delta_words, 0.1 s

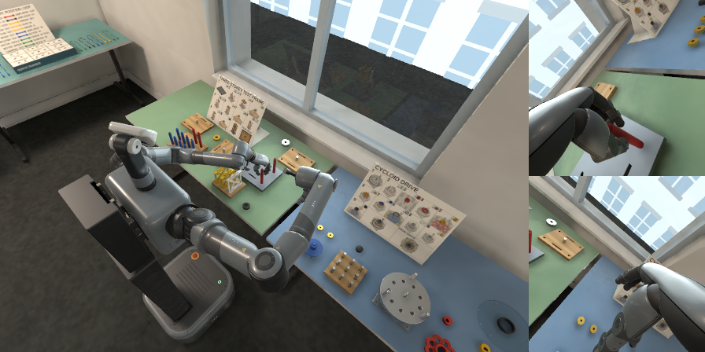R 225 903 659, 0 100 0, 68 0 73, 96, tips 17 -13 122, 29 106 123, 6 107 125, -18 107 121. L 22 1097 914, 1 100 2, -95 1 -32, 18, tips 16 -28 123, 25 -62 124, 6 -63 125, -14 -42 57. Base. Camera 1207, 2 78 63, 100 -3 0

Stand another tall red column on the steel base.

R right 0 L left 1 up 22 tipaway 0 open 17t500506500i501490500m500491500r500503507
